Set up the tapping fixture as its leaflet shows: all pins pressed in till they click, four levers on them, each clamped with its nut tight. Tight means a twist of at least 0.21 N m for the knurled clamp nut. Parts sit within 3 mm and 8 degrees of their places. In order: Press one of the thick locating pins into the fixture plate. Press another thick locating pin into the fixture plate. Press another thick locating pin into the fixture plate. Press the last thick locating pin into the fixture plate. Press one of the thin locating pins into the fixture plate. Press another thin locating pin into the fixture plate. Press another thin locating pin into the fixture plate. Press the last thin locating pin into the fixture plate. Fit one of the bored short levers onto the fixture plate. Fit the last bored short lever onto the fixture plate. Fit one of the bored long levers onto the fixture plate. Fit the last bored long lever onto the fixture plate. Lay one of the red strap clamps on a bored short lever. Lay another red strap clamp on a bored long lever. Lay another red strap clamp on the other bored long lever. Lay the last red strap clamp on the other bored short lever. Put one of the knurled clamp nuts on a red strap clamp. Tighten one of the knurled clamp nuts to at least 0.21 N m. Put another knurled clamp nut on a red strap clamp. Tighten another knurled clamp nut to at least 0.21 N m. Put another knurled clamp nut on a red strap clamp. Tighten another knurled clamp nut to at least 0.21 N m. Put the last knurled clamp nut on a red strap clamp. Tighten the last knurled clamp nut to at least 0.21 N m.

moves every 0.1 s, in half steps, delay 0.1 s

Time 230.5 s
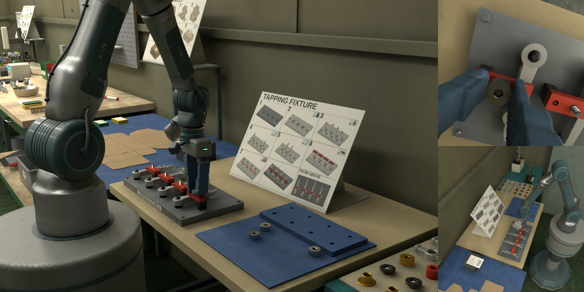C515 R481618571499600499454500589026e449472534

R513498500501620497500
R514498497498620496500
R514498493498620496500
R512498489499620498500
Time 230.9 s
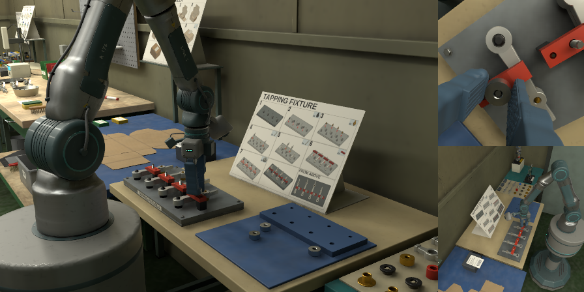C515 R483618572499600500538500593027e450472534

R509498486499620498500
R505498484497620499500
R503498483498622501500
R500498482498622501500
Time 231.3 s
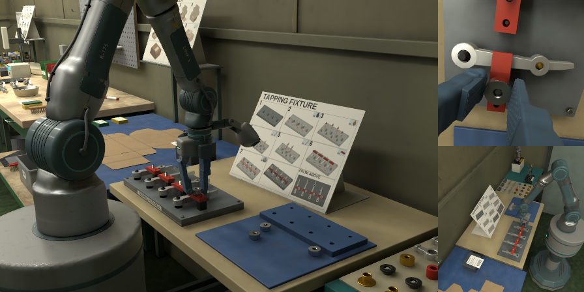C515 R486618569500600501595500531028e451472533

R495498482498620501500
R494496485498612501508
R494498488498572501500
R495498496498528501500
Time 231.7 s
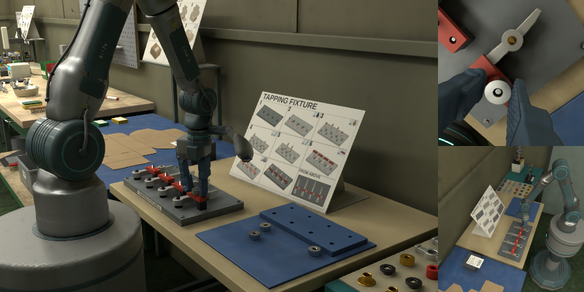C515 R485618566500600501587500451034e450472531

hold
hold
hold
hold
